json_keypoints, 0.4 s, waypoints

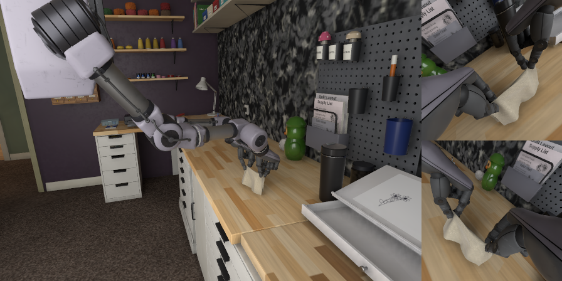R 645 -53 92, -1 19 -98, 96 28 4, 0, tips 14 40 125, 21 53 126, 5 52 125, -12 41 60, -27 39 54. L 647 67 79, -2 -14 -99, -95 32 -3, 0, tips 14 -38 125, 21 -51 126, 5 -51 125, -12 -41 60, -27 -39 54. Base. Camera 76 -855 495, 38 89 -26, 91 -40 -4
{"right": {"points": [646.8, -76.2, 210.0, 635.7, -56.2, 91.8, 654.9, -50.6, 92.6], "thumb": [14.2, 40.0, 125.2], "index": [20.9, 52.5, 126.1], "middle": [5.0, 51.6, 125.5], "ring": [-11.5, 41.3, 60.0], "little": [-27.5, 39.2, 54.3]}, "left": {"points": [649.4, 83.9, 197.7, 637.8, 70.3, 78.6, 656.8, 63.9, 79.2], "thumb": [14.5, -38.2, 125.0], "index": [20.7, -51.3, 125.9], "middle": [5.0, -50.7, 125.0], "ring": [-11.5, -41.4, 60.1], "little": [-27.4, -38.8, 54.2]}, "base": [0.0, 0.0, 0.000]}

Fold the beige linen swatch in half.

{"right": {"points": [646.8, -76.3, 211.1, 635.7, -56.4, 92.8, 654.9, -50.8, 93.6], "thumb": [15.3, 47.8, 123.1], "index": [20.8, 47.0, 124.4], "middle": [5.0, 49.2, 124.4], "ring": [-11.6, 41.3, 60.1], "little": [-27.2, 38.9, 53.6]}, "left": {"points": [650.2, 85.8, 201.7, 638.3, 72.2, 82.6, 657.3, 65.8, 83.1], "thumb": [15.5, -45.4, 122.8], "index": [20.8, -46.7, 124.6], "middle": [5.0, -48.0, 123.8], "ring": [-11.6, -41.4, 60.2], "little": [-27.4, -38.7, 54.3]}}
